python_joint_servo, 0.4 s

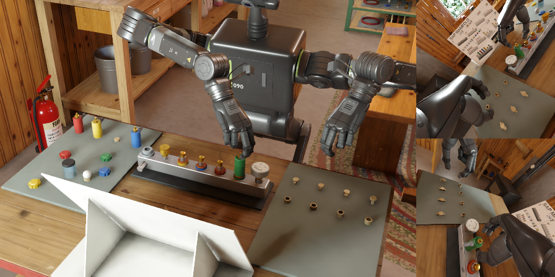R joints 132 13 -106 90 106 -46 25, 508 104 142, 2 4 -100, 61 79 4, 42, tips 15 18 125, 23 75 125, 6 75 126, -10 41 65, -22 40 59. L joints 151 80 -113 115 101 -75 14, 440 336 162, 0 0 -100, -93 38 0, 29, tips 15 -25 124, 23 -68 125, 6 -69 125, -10 -40 66, -22 -39 60. Torso joints 179. Base. Camera 1540 442 896, -77 -32 -56, -38 92 0
right.servo_j([2.304, 0.225, -1.847, 1.571, 1.850, -0.807, 0.445])
right.gripper.move(0.042)
right.move_thumb(0.015, 0.018, 0.125)
right.move_index(0.023, 0.075, 0.125)
right.move_middle(0.006, 0.075, 0.126)
right.move_ring(-0.010, 0.041, 0.065)
right.move_little(-0.022, 0.040, 0.059)
left.servo_j([2.637, 1.389, -1.979, 2.007, 1.759, -1.308, 0.252])
left.gripper.move(0.029)
left.move_thumb(0.015, -0.025, 0.124)
left.move_index(0.023, -0.068, 0.125)
left.move_middle(0.006, -0.069, 0.125)
left.move_ring(-0.010, -0.040, 0.066)
left.move_little(-0.022, -0.039, 0.060)
torso.move(0.179)
base.move(0.000, 0.000, 0.000)

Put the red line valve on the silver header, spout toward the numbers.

right.servo_j([2.368, 0.455, -1.832, 1.709, 1.925, -0.884, 0.341])
right.gripper.move(0.043)
right.move_ring(-0.010, 0.040, 0.066)
right.move_little(-0.021, 0.039, 0.059)
left.servo_j([2.638, 1.387, -1.978, 2.006, 1.760, -1.309, 0.253])
left.gripper.move(0.028)
left.move_middle(0.006, -0.068, 0.125)
left.move_little(-0.021, -0.039, 0.060)
